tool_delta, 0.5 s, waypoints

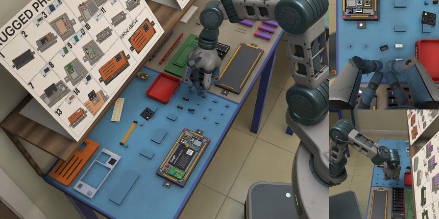R 38 996 803, -18 94 -30, -27 25 93, 15, tips 0 -17 157, 17 0 157, 0 17 157, -17 0 157. Base. Camera 1061, -6 81 58, 100 8 0

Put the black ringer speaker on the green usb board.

R496461508480534585502t500500500i501500500m500501500r499500500
